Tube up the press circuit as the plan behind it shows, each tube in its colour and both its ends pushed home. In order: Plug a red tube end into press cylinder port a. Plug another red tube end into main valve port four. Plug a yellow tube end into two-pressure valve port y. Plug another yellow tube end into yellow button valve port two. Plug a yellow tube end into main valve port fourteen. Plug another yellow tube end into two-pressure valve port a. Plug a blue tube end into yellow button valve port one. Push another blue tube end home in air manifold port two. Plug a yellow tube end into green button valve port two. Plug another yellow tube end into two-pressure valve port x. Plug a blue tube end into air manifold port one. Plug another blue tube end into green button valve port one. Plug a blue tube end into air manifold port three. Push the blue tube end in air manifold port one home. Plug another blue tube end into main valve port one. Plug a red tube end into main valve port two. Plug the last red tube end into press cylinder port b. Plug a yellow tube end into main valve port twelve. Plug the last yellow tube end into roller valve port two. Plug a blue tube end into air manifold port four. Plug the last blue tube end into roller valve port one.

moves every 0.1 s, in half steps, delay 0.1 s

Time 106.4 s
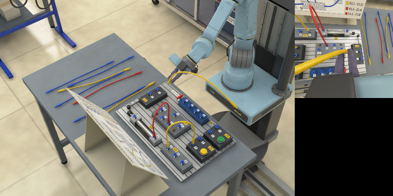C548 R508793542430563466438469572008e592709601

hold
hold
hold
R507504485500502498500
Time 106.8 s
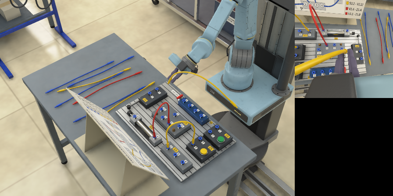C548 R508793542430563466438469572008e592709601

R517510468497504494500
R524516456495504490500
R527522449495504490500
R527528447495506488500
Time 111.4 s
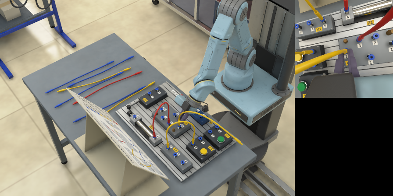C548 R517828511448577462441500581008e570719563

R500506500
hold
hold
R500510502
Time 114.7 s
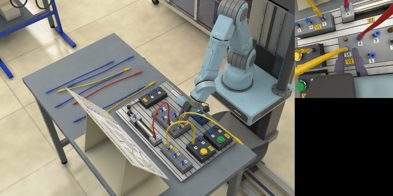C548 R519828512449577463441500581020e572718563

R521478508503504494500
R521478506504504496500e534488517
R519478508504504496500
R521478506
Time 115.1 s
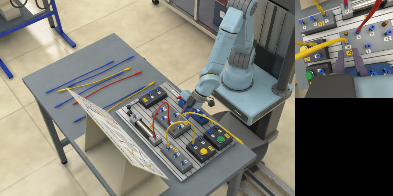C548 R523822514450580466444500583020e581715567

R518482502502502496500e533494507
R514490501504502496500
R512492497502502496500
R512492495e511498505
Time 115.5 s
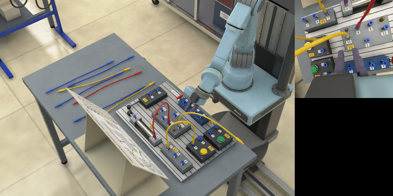C548 R528818515453582469445501584020e589713569

R510492497502502498500
R514494497504502496500
R512492497502502496500
R512492497502502496500
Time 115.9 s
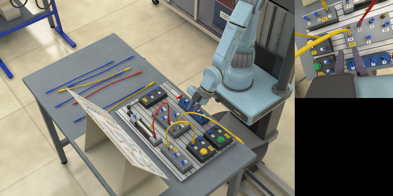C548 R530817514454584470447501585020e589713571

R514494497502502496500
R512494499502502496500
R512492497502502498500
R512492497502502498500
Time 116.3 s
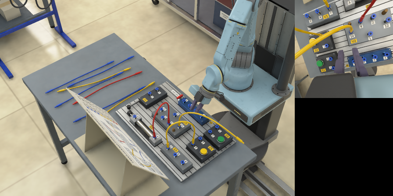C548 R533815514456585472448502585020e588712574

R520490494504504496500
R537480485507508489500e498498516
R554472477508510483500
R548476479507510485500
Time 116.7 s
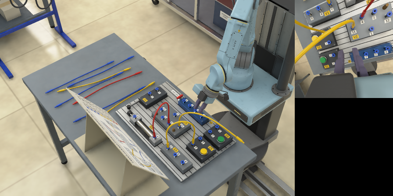C548 R539811511460589477452501588020e589711578

R533488483505506489500
R521494488503504492500
R519494490501504494500
R517494490501504494500
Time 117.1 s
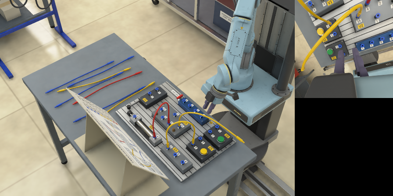C548 R546808508466592482457502590020e589711577

R515494489501504494500e492500497
R517494490503504494500e484500499
R517494490503504494500e478502502
R515496489501504494506e474504500
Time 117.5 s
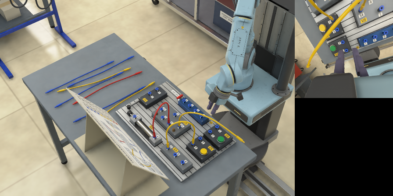C548 R550807506469594484460502591020e588711577

R513498489501504492500e468504501
R513496491501506492500e462504504
R513494491499506492500e460506506
R513494489499506492500e464506503
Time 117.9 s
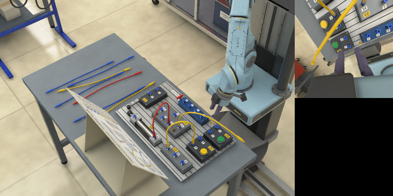C548 R553806504474596486463503593026e581712578

R513494489501506492500e466508499
R515496487499506488500e460510500
R518492480494512482500e444514503
R522488476492518479500e434520504
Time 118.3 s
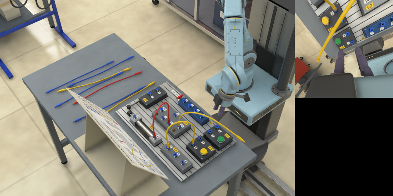C548 R556805501480597487468506595026e573714578

R522486476490520479500e436520508
R522488478488520479500e445520509
R520488480486518477500e451518511
R518490482488518477500e459516510
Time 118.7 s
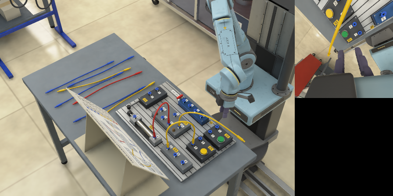C548 R561802496493598482484517597026e559718580

R516492482488520479500e465516507
R516492480486518479500
R516492480486518479500e469514507
R516492480488520479500e462518506
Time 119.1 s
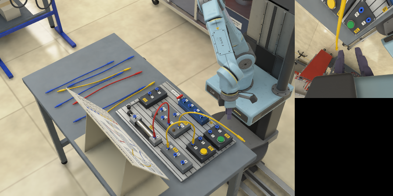C548 R565800492506596472502528596026e552721582

R516494476488520477500e462522502
R518496472486518479500e466522497
R523496466486518479500e469522489
R525506462488516481500e472524477
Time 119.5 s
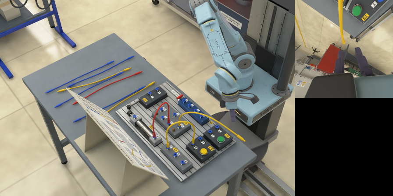C548 R569798486517590460524536590026e542727581

R522526454491512487500e466532457
R514542453495508490500e469536449
R507540463497504494500
R504528478
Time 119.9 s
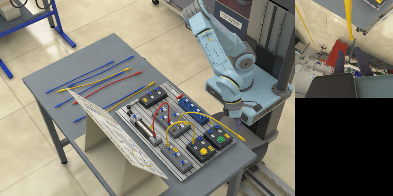C548 R573804476522586453535538586026e537733572

R501512490
hold
hold
hold
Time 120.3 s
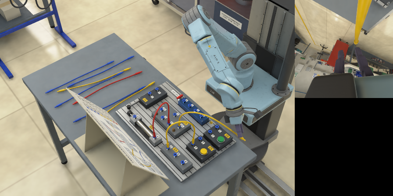C548 R574807474522585453535538586026e537734570

hold
hold
hold
hold
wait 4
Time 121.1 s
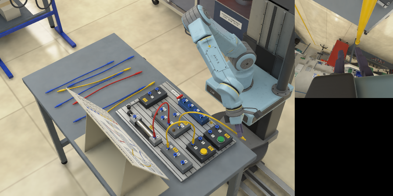C548 R573807474522585453535538586026e537734570

hold
hold
R505502508
R510504517500496502500
R514510523500492502500
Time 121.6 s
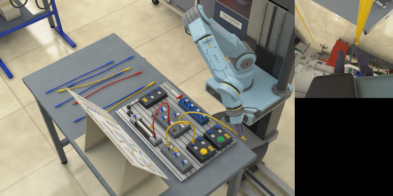C548 R574807475522585453535538586026e537733570

R516518525502490502500
R511528515502492502500
R504532504500494502500
R498528496
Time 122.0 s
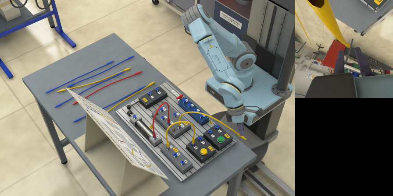C548 R577813479524586455528538588026e536734570

R496518496
R498508496
hold
R500500500
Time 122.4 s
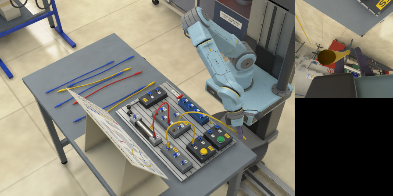C548 R576815478524586455528538588026e536735569

R500500500500500500474
hold
hold
hold
hold
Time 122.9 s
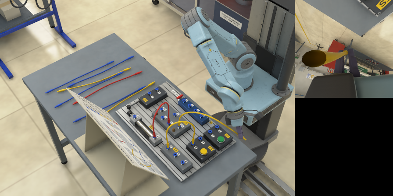C548 R576815478524586455528538588009e536735569

hold
hold
hold
R489482495502504500500
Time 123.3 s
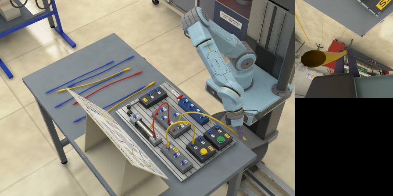C548 R576815478524586455528538588009e536735569

R477460490502510500500
R464444483502514502500
R456438476502518504500e503492512
R445438473505524506500e503494506
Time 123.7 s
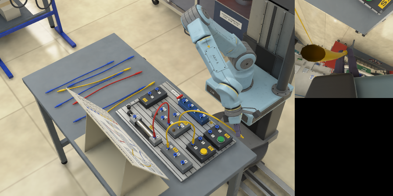C548 R572807476521587455533537587009e536734571

R435440474505526508500
R432450476503526512500
R430458478503528514500
R430462478503528514500
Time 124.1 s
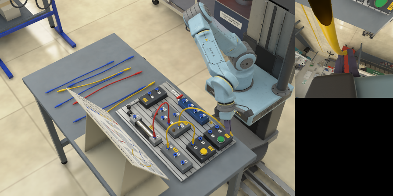C548 R558795471507589455547537580008e539731572

R432466480505526514500
R434476482507526515500
R434484484507526515500
R435492488510524517500
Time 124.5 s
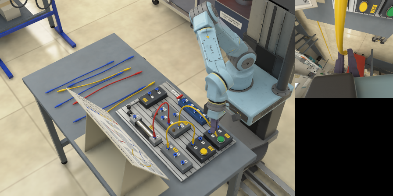C548 R543787466489591459558539571008e544729568

R435496490514524517500
R437500492515524515500
R437502494515522515500
R442504499517520514500
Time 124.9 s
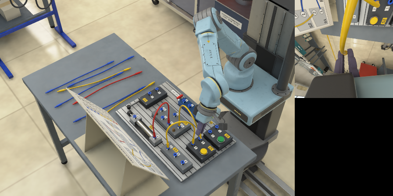C548 R528786464472592472566540563008e547731560

R448504503519520514500
R459508508521518512500
R469512511525516510500
R477518514527514506500
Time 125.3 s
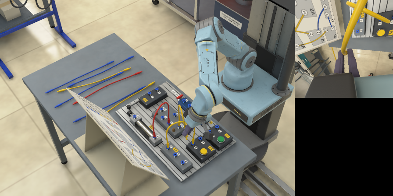C548 R516787465460591490571538559008e548735550

R481526516528512503500
R481536516528512501500
R483540512528510501500
R483544510528510499500
